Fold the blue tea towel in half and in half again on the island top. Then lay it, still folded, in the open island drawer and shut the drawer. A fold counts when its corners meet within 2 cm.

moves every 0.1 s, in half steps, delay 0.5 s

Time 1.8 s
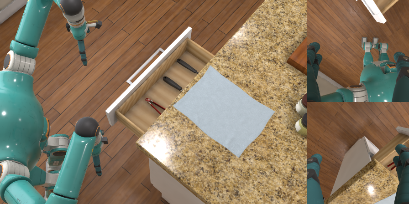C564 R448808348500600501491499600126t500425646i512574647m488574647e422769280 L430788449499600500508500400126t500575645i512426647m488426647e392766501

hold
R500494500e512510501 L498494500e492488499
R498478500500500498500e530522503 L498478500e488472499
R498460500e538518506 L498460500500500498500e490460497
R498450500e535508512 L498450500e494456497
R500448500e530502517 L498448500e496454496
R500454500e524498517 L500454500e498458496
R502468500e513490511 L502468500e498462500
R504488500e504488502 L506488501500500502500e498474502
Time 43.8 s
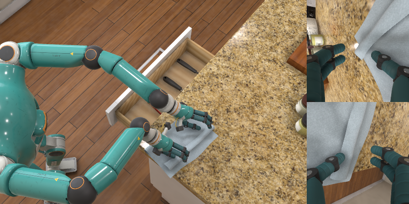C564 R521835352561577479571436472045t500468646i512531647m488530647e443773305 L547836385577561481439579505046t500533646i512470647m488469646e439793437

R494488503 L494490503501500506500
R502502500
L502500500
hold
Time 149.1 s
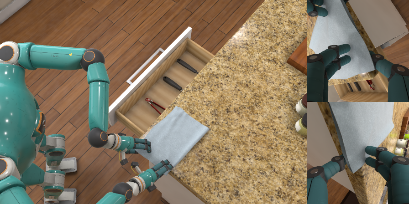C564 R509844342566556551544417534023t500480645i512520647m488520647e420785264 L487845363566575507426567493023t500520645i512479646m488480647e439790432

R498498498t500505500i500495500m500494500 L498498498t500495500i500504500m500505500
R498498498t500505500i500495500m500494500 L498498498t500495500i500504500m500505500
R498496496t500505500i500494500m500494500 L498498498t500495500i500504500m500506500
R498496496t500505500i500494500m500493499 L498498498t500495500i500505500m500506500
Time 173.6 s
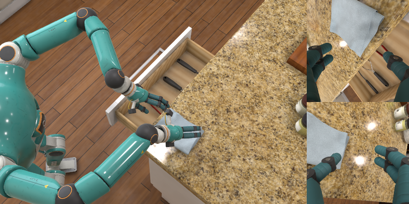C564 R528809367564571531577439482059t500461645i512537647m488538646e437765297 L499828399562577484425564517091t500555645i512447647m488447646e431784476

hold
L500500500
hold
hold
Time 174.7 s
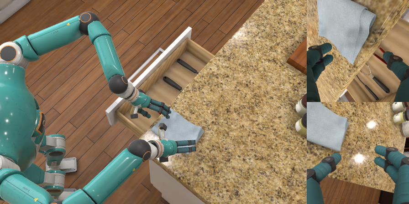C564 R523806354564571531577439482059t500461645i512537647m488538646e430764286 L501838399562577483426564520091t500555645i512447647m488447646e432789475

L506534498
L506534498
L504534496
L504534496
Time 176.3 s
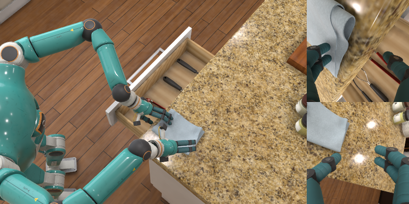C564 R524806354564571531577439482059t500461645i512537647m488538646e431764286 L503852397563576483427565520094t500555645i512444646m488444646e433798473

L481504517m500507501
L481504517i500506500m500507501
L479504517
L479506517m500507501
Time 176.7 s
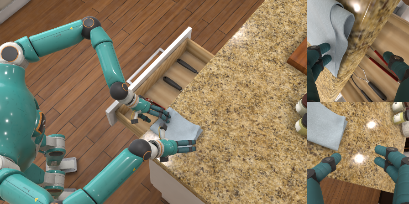C564 R524806354564571531577439482059t500461645i512537647m488538646e431764286 L500852400563576483427565520094t500555645i512444647m488444646e432797476

L481504515
L489500511
L496496504i500504501
L500492502m500505500
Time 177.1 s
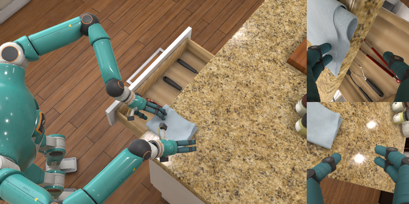C564 R524806354564571531577439482059t500461645i512537647m488538646e431764286 L496852403563576483427565520092t500555645i512446646m488445647e430797480

L500490500m500503500
L500492500i500501500m500500499
Li500497500m500496500
Lm500495499
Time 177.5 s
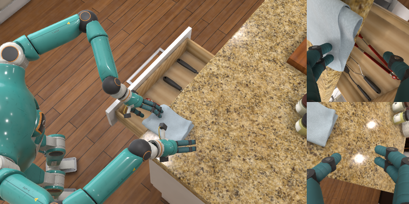C564 R524806354564571531577439482059t500461645i512537647m488538646e431764286 L493851405563576483427565520090t500555645i512448646m488448647e428796483

Lm500496500
Li500498499
hold
hold
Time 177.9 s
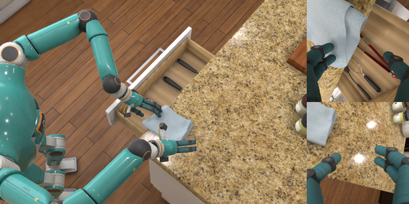C564 R524806354564571531577439482059t500461645i512537647m488538646e431764286 L493850405562577483426564520087t500555645i512450647m488451647e428795483

L514498497498512494500t500494500i500504500m500504500
L526496495497524490500i500506500
L532498494495528488500m500504500
L532498490493530488500i500506500m500505500
L532498492493530490500i500506500
L532496494495528490500t500499500i500506500m500505500
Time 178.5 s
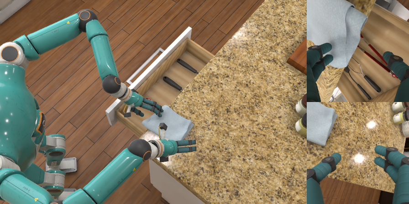C564 R524806354564571531577439482059t500461645i512537647m488538646e431764286 L493850405562577483426564520091t500555645i512446646m488446647e428795483

L524496493496516492500t500497500i500505500m500505500
L514496491t500496500i500505500m500505500
L509496489t500496500i500505500m500505500
L510496491t500496500i500505500m500505500
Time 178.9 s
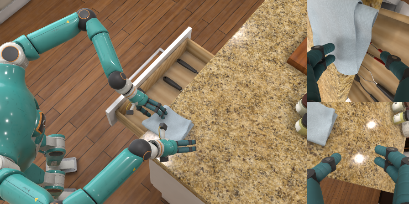C564 R524806354564571531577439482059t500461645i512537647m488538646e431764286 L499849403563571468437571532080t500549645i512452646m488451647e426797486

L504496496t500495500i500505500m500505500
L500494502t500495500i500505500m500505500
L498494504t500495500i500505500m500505500
L496496502t500495500i500505500m500505500
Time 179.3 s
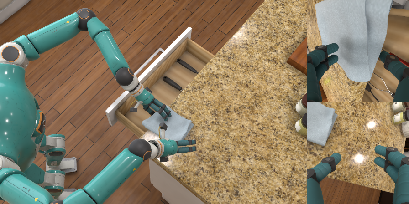C564 R524806354564571531577439482059t500461645i512537647m488538646e431764286 L505848401562567458445574538072t500547645i512459646m488457647e426797486

L496496502t500495500i500505500m500505500
L496494502t500495500i500505500m500505500
L496494502t500495500i500505500m500505500
L496496502t500495500i500505500m500505500
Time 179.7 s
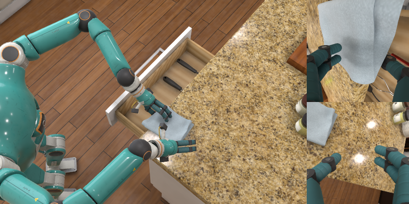C564 R524806354564571531577439482059t500461645i512537647m488538646e431764286 L506847400562567458445574537061t500542645i512464646m488462647e427797485

L498496504t500495500i500505500m500505500
L498496504t500495500i500505500m500505500
L496496502t500495500i500505500m500506500
L496496502t500495500i500504500m500505500
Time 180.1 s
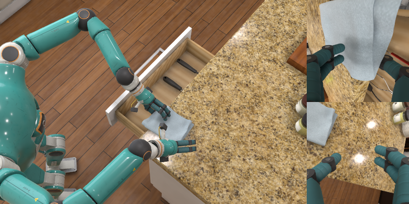C564 R524806354564571531577439482059t500461645i512537647m488538646e431764286 L505846401562567459445574537050t500536645i512470646m488468647e426796486

L496496502t500495500i500504500m500506500
L496496502t500495500i500504500m500506500
L496496502t500495500i500504500m500506500
L496498504t500495500i500504500m500506500
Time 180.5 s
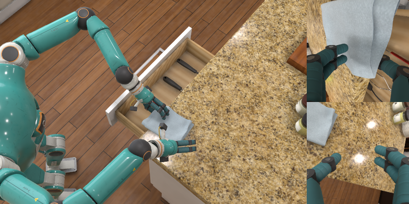C564 R524806354564571531577439482059t500461645i512537647m488538646e431764286 L504845402562567458445574537038t500530645i512476646m488473647e426796486

L496498504t500495500i500504500m500506500
Lt500495500i500504500m500506500
L498498502t500495500i500504500m500506500
L496498502t500495500i500505500m500506500
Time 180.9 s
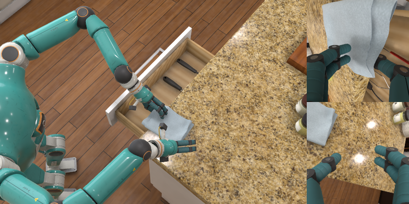C564 R524806354564571531577439482059t500461645i512537647m488538646e431764286 L503844402562567458445574537026t500524645i512481646m488480647e425795487

L496498502t500495500i500505500m500506499
L496498502t500495500i500505500m500506499
Lt500495500i500505500m500506500
Lt500495500i500505500
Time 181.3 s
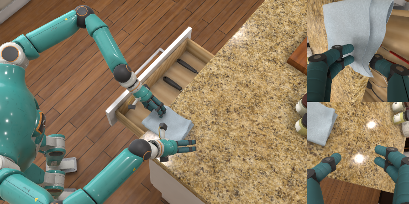C564 R524806354564571531577439482059t500461645i512537647m488538646e431764286 L503844403562567458445574537015t500518645i512485646m488487647e425795488

Lt500495500i500505500m500506500
Lt500494500i500506500
Lt500498499i500507499
Lt500491496i500506497m500508496
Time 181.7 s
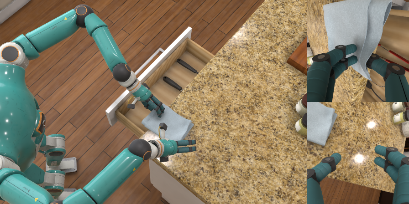C564 R524806354564571531577439482059t500461645i512537647m488538646e431764286 L502843403562567459445574537003t500512645i512490647m488493647e424794489

Lt500482492i500513494m500515493
L500500502t500474486i500518490m500520489
L498494504t500473485i500520489m500522488
L494486504i500520490
L492480506i500519490
L490474509
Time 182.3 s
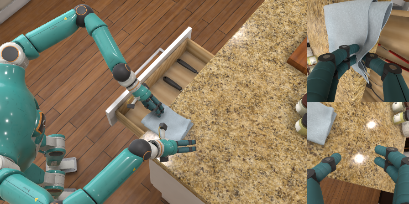C564 R524806354564571531577439482059t500461645i512537647m488538646e431764286 L502843403562567458445574537000t500511647i512494648m488496648e424794489

L488468509m500521489
L487464511
L483458515
L481458515
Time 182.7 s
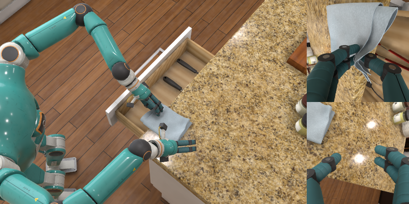C564 R524806354564571531577439482059t500461645i512537647m488538646e431764286 L501841404562567459445574537000t500509646i512495647m488496648e424793489

L488472509e488476509
hold
L500500500
hold
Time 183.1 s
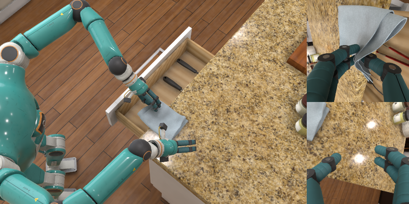C564 R524806354564571531577439482059t500461645i512537647m488538646e431764286 L498834406562567458445574537000t500509646i512495647m488496648e421790492

hold
L480478529509504512500
L461458556517508521500
L455462561519510525500
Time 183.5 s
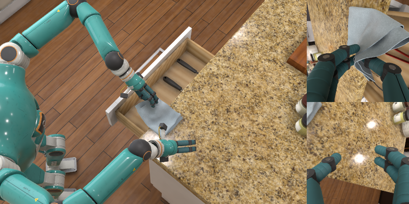C564 R524806354564571531577439482059t500461645i512537647m488538646e431764286 L496829408562567458445574537000t500509646i512495647m488496648e419785494

L457486554522510529500
L463502548524508529500
L466512544524506531500
L470520536524504531500
L475532525526504529500
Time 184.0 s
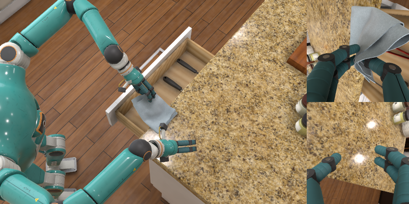C564 R524806354564571531577439482059t500461645i512537647m488538646e431764286 L492825414555574461440568543000t500509646i512495647m488496648e415781497

L481560517524502527500
L487586513521500525500
L492592508515500517500e527524478
L498584504509500510500
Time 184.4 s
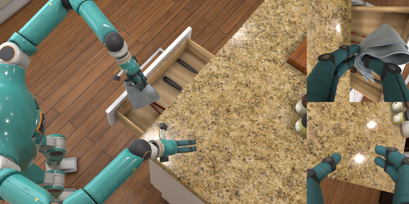C564 R524806354564571531577439482059t500461645i512537647m488538646e431764286 L482824425535589471431545556000t500509646i512496647m488496648e413777498

L500572500
L500568498502498502500
L504562496
L510556493500500498500
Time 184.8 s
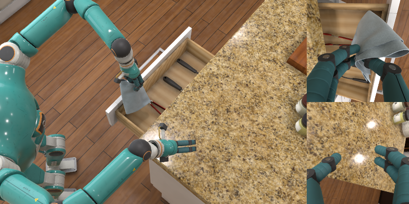C564 R524806354564571531577439482059t500461645i512537647m488538646e431764286 L477837430515598487425520563000t500509646i512496647m488496648e418779493

L519550485498500496500
L527546478496500496500
L531546474494500494500
L531546474493500490500
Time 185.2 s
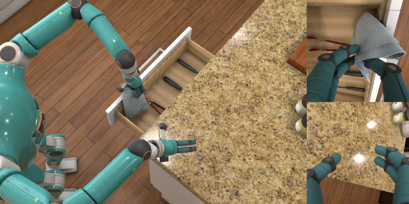C564 R524806354564571531577439482059t500461645i512537647m488538646e431764286 L477854430510599491424514564000t500509646i512496647m488496648e422785490

L529546476491500488500e509524487
L527546478489500487500
L527542478489500487500
L525542479489500487500
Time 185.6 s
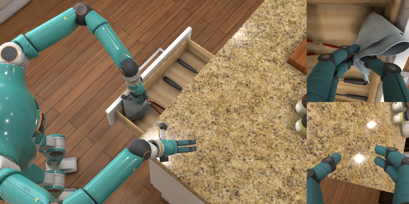C564 R524806354564571531577439482059t500461645i512537647m488538646e431764286 L481865427512599490424516564000t500509646i512496647m488496648e425792487

L525538479489500487500
L523536481489500489500
L521532483489500489500
L519530485491500488500
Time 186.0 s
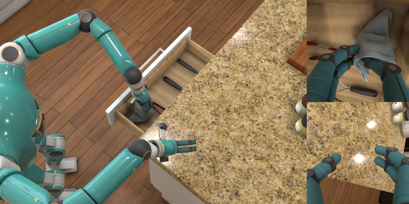C564 R524806354564571531577439482059t500461645i512537647m488538646e431764286 L487875422520597484426526562000t500509646i512496647m488496648e428798484

L519528485491500490500
L517524487491500490500
L510514491
hold
